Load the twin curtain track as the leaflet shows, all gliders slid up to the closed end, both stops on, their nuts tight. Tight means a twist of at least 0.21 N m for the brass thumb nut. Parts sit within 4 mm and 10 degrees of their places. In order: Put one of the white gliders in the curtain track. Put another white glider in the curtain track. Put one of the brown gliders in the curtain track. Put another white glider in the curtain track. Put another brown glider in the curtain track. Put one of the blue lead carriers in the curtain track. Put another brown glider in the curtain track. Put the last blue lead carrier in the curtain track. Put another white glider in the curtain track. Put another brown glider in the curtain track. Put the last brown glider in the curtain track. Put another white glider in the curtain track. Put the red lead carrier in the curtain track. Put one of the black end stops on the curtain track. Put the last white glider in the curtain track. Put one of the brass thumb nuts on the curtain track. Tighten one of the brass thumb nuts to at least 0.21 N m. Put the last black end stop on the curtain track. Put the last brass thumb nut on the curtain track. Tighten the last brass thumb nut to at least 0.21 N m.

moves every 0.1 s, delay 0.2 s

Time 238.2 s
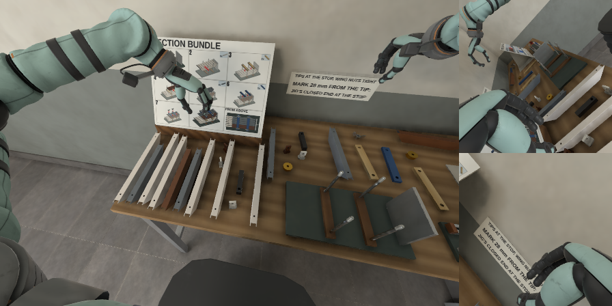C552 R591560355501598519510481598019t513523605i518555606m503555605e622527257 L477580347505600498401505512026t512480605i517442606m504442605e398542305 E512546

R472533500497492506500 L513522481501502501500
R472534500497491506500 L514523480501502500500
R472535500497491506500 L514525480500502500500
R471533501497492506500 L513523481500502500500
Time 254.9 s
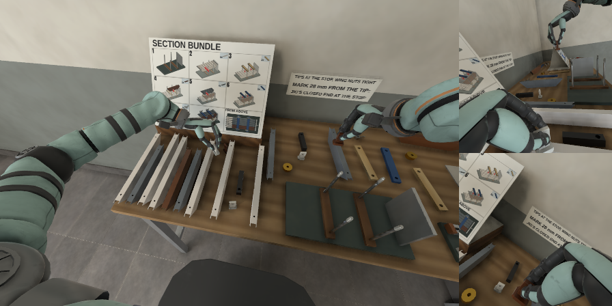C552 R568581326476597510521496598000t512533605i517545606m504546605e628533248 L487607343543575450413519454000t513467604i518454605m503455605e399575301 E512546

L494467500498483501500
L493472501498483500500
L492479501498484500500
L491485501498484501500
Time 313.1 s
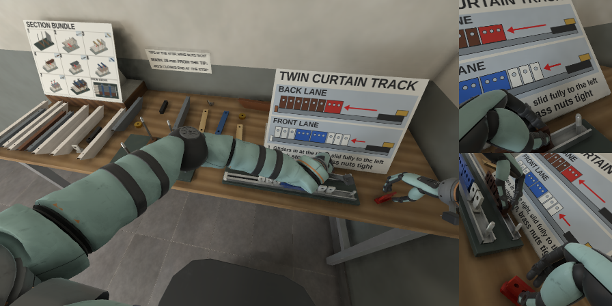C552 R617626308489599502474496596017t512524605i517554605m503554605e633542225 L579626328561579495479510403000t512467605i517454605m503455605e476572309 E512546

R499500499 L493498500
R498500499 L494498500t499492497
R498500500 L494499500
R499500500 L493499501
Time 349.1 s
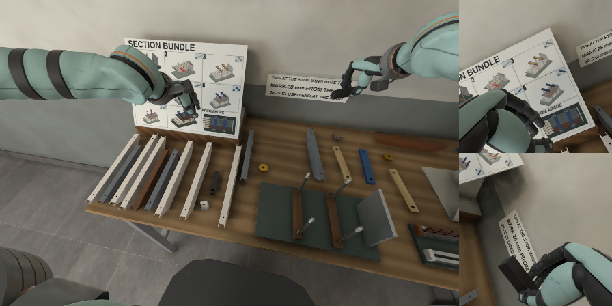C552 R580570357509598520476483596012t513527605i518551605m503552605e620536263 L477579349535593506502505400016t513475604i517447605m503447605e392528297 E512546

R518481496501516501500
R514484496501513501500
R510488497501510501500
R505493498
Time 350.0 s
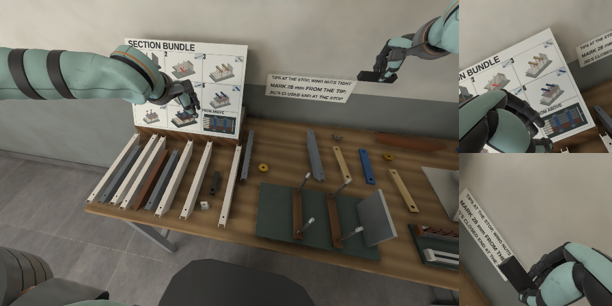C552 R592560355512597519510480597012t513527605i518551605m503552605e621530260 L477579349535593506502505400016t513475604i517447605m503447605e392528297 E512546

R499499499m500495498
R499499500
R499499500500501500500
hold
R500498498
hold
B493495500
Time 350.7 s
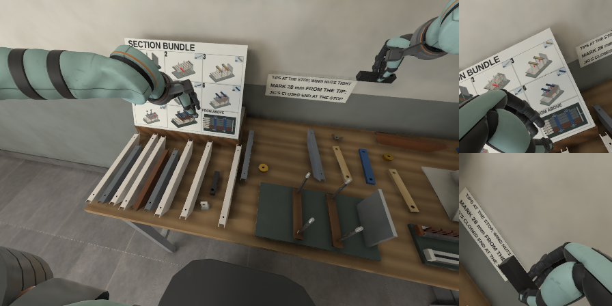C552 R591560356512598518511480597011t513527605i518551605m503551605e621530261 L477579349535593506502505400016t513475604i517447605m503447605e392528297 E512546

B481487500
B470479500
B461473499
B455470499
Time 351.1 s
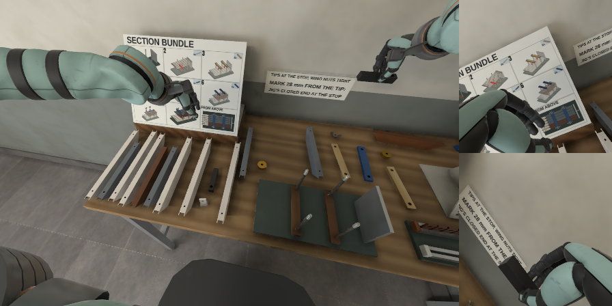C552 R592560354513598518511481598011t513527605i518551605m503551605e621529259 L477580347536593505502504400016t513475604i517447605m503447605e392527295 E512546

B455470499
B460472500
B468478500
B479486500
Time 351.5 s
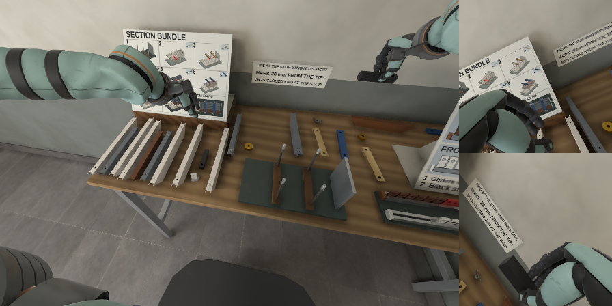C551 R591559356512597519511479597011t513527605i518551605m503551605e619530265 L477579349535594506502506400016t513475604i517447605m503447605e390528301 E512546

hold
hold
R497500504
hold
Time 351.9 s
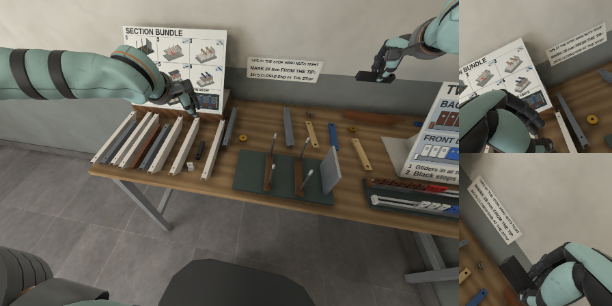C551 R591560357512597519511480597011t513527605i518551605m503551605e620530263 L477579350535594506502505400016t513475604i517447605m503447605e391528299 E512546

hold
L501497494
L498506494500500502500
R499500500 L494517494499500503500
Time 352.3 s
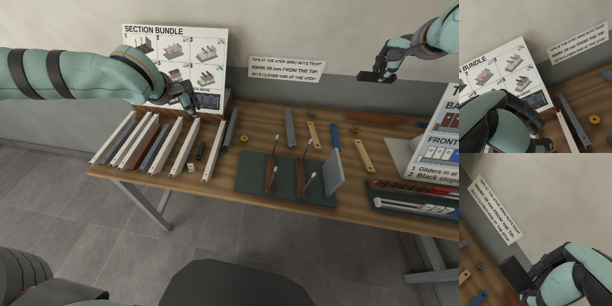C552 R591560355512597518511480597011t513527605i518551605m503551605e621530260 L477579348535593506502505400016t513475604i517447605m503447605e392528297 E512546

L489527493498500504500
L486534490498500506500
L486536487498500507500
L486535486498500507500
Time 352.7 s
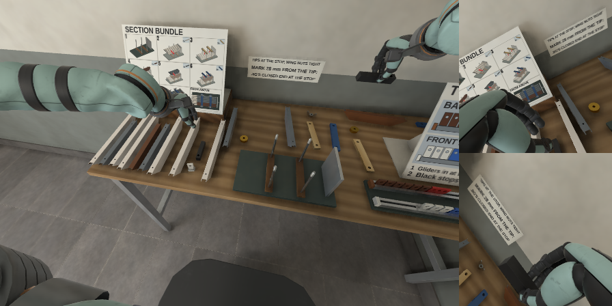C552 R591560356512598518511480597011t513527605i518551605m503551605e621530261 L472591345529596504502503400016t513475604i517447605m503447605e391532297 E512546

L487534486499500507500
L489533488499499506500
L493530492
L496527495499500501500
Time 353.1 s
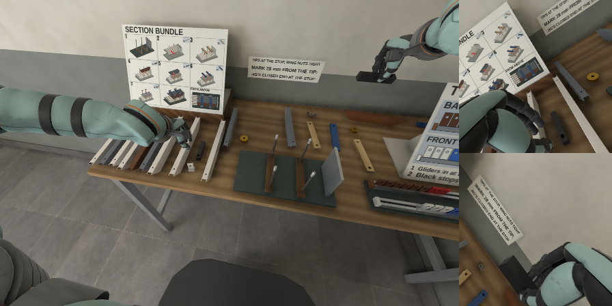C552 R591560356512597519511480597011t513527605i518551605m503551605e621530261 L467605341520598502502501400016t513475604i517447605m503447605e390537298 E512546

R500498499 L498525498e505512506
L500522499
L500517498
L500511498
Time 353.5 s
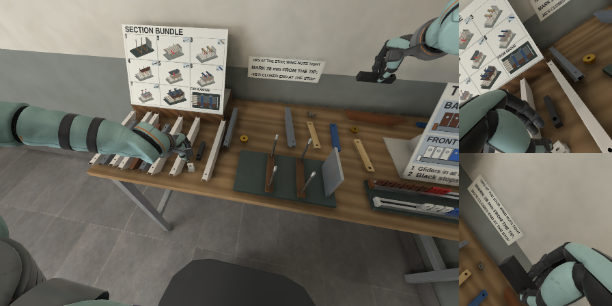C552 R591560356512598518511480597011t513527605i518551605m503551605e621530261 L465619339518598501502500400016t513475604i517447605m503447605e391544300 E512546

L500505499
hold
hold
hold
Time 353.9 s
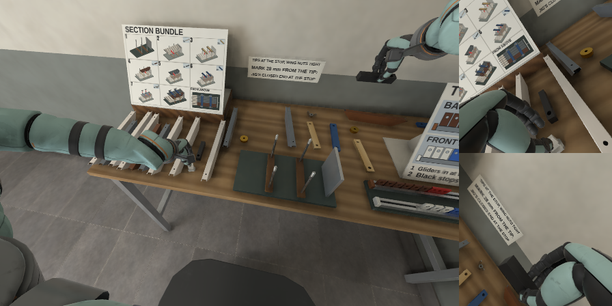C552 R591560356512598518511480597011t513527605i518551605m503551605e621530261 L466622339518598501502500400016t513475604i517447605m503447605e391547301 E512546

L499500499
L499502500
L499504500
L499504500
L499504500
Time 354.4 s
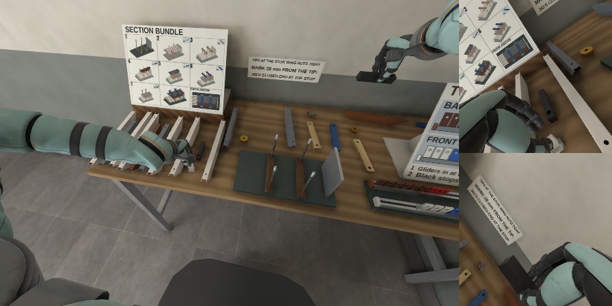C552 R591560356512598518511480597011t513527605i518551605m503551605e621530261 L465624339518598501502500400016t513475604i517447605m503447605e391547301 E512546

L500504500
L500503500
L499503500
L499504500
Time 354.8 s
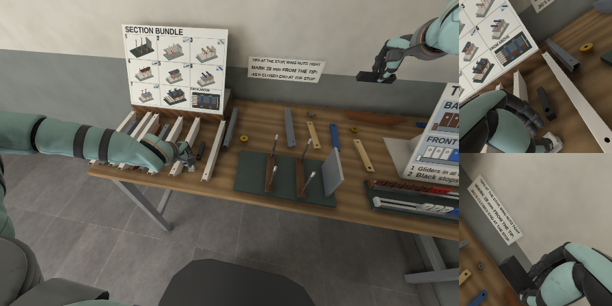C552 R591560356512598518511480597011t513527605i518551605m503551605e621530261 L465626340518598501502500400016t513475604i517447605m503447605e392549301 E512546

L499504500
L499504500
L500504499
L500504499
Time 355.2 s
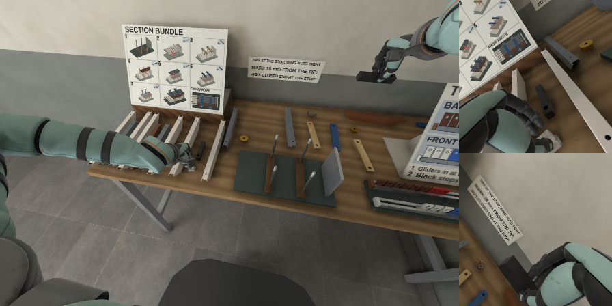C552 R591560356512598518511480597011t513527605i518551605m503551605e621530261 L465628340518598501502500400016t513475604i517447605m503447605e392550301 E512546

L500503499
L500502499
L500501499
hold
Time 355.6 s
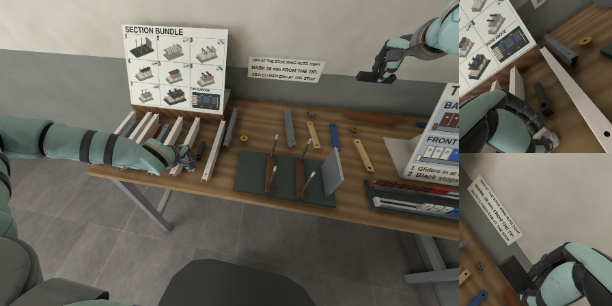C552 R591560356512598518511480597011t513527605i518551605m503551605e621530261 L465630340518598501502500400016t513475604i517447605m503447605e392552301 E512546

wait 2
Lt500495500i500504500m500505500
hold
Lt500495500i500505500m500505500
Lt500495500i500505500m500505500
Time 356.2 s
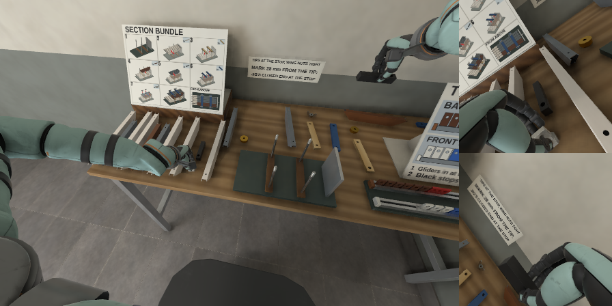C552 R591560356512598518511480597011t513527605i518551605m503551605e621530261 L465631340518598501502500400014t513474605i517447605m503448605e392552301 E512546

Lt500496500i500505500m500505500
Lt500495500i500505500m500505500
Lt500498499i500502499m501501499
Lt500493497i500504498
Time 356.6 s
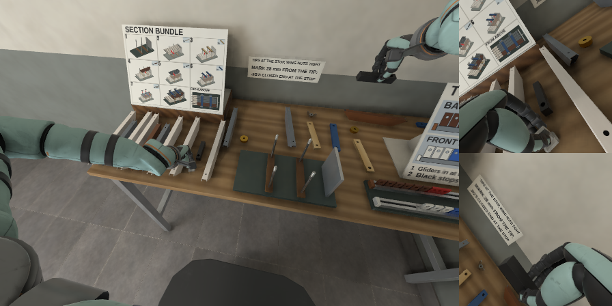C552 R591560356512598518511480597011t513527605i518551605m503551605e621530261 L465631340518598501502500400003t513469605i518453606m503454606e392552301 E512546

Lt501489496i500506497m501502498
hold
Lt501491497
L500496499i499506498m500504499
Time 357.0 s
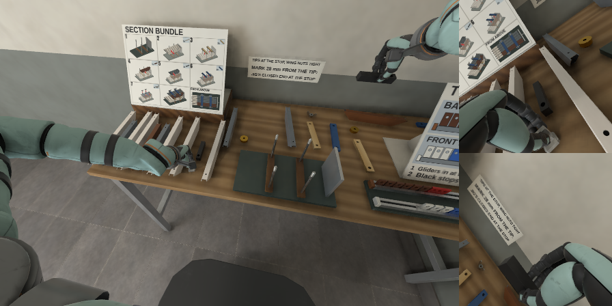C552 R591560356512598518511480597011t513527605i518551605m503551605e621530261 L465631340518598501502500400001t513468604i518454605m504454605e392552301 E512546

L500492499
L500487499
L500483498
L499480498
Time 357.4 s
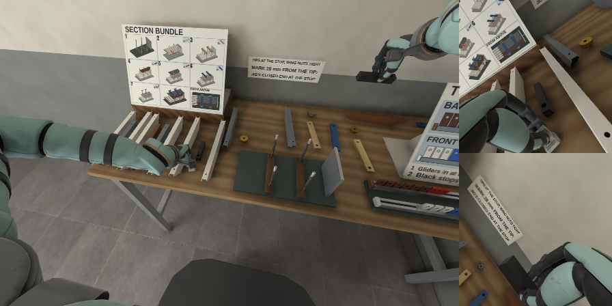C552 R591560356512598518511480597011t513527605i518551605m503551605e621530261 L465629340518598501502500400000t513467604i518454605m504455606e392550301 E512546

L499479499
L501477499500501501500
L502473500e500482499
L503467501500503500500
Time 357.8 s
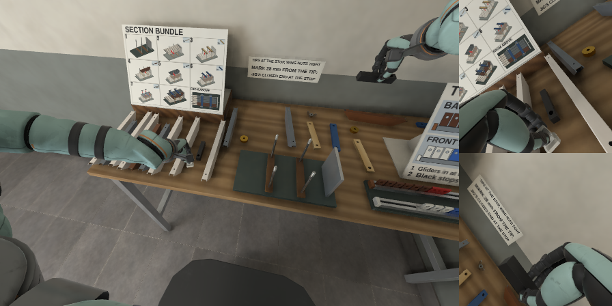C552 R591560356512598518511480597011t513527605i518551605m503551605e621530261 L465621340518598501502500400000t513467604i518454605m504455606e390545299 E512546

L504459503501505500500
L506455503501506500500
L508454504501507500500
L512457508502509500500
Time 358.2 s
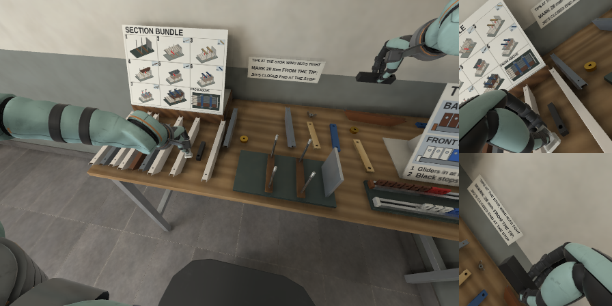C552 R591560356512598518511480597011t513527605i518551605m503551605e621530261 L466605341518598501497501400000t513467604i518454605m504455606e389536297 E512546

L518462512503513499500
L521470514502514499500
L519478512502511500500
L513486507502507500500
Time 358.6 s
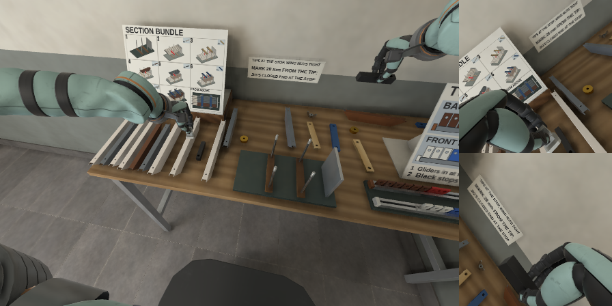C552 R591560356512597519511480597011t513527605i518551605m503551605e621530261 L471590345518598501483504402000t513467604i518454605m504455606e390531297 E512546

L505494502
hold
hold
hold
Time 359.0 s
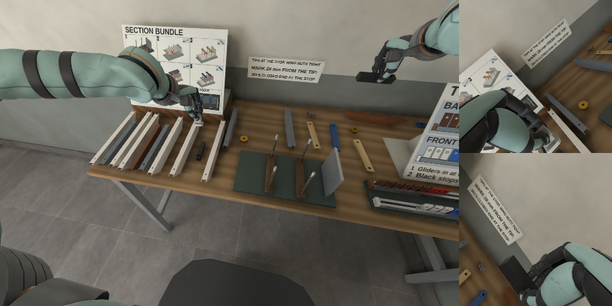C552 R591560356512598518511480597011t513527605i518551605m503551605e621530261 L477584348518598501472506404000t513467604i518454605m504455606e393529299 E512546

hold
B500496500
B500488500
B500479500
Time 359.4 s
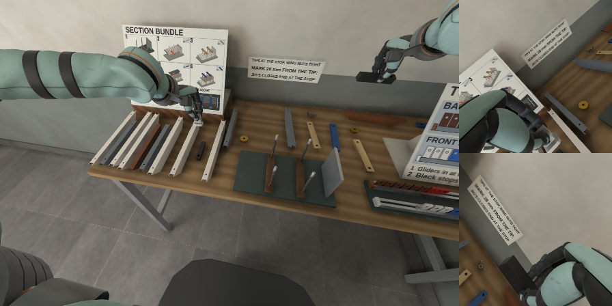C552 R592560356512597518511480597011t513527605i518551605m503551605e621530261 L477584349519598501472506404000t513467604i518454605m504455606e394529299 E512546

B500471500
Lt502492498m500503498 B500463499
B500456499
B501450500
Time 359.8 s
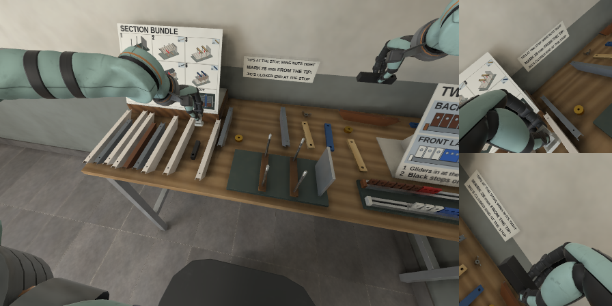C552 R592560356513597518511480597011t513527605i518551605m503551605e625530260 L478584348519598501472506404000t513467604i518454605m504455606e397529299 E512546

B501444500
B500440499
B500436499
B501433499
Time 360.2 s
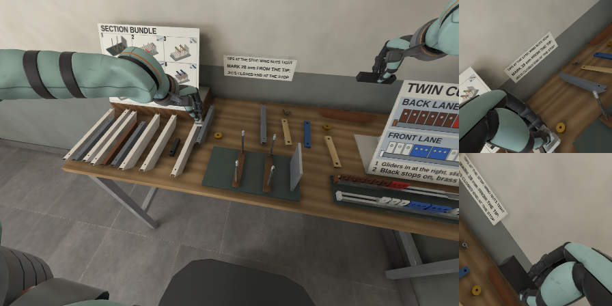C552 R592560356513597518511480597011t513527605i518551605m503551605e622530261 L477584349519598501472506404000t514467605i518454605m504455605e394529299 E512546

B501431499
B500430499
B500430499
B500432499
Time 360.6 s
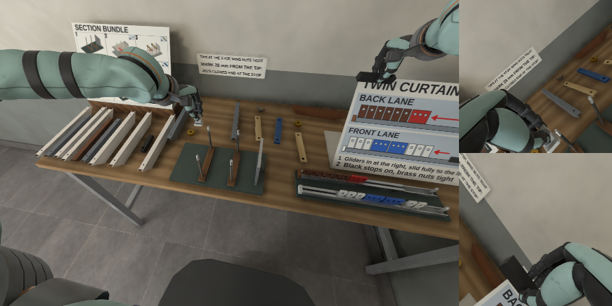C552 R592560356512597519511480597011t513527605i518551605m503551605e621530261 L477584349519598501472506404000t514467605i518454605m504455605e393529299 E512546

B500435499
B500439499
B501443500
B501448500
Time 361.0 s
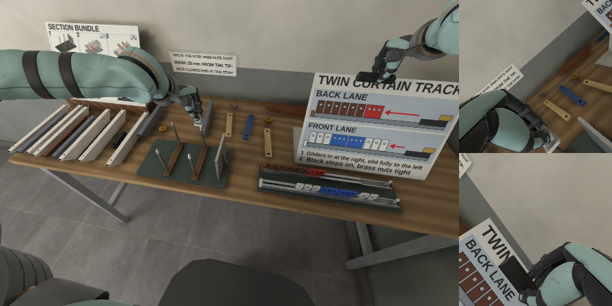C552 R591560356512598519511480597011t513527605i518551605m503551605e620530261 L477584349518598501472506404000t514467605i518454605m504455605e392529299 E512546

B500455499
B500462499
B500470500
B500478500
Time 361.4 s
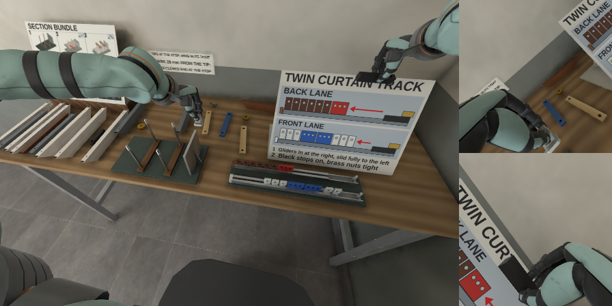C552 R591560356512598518511480597011t513527605i518551605m503551605e619530261 L477584349518598501472506404000t514467605i518454605m504455605e392529299 E512546

B500486500
hold
hold
hold
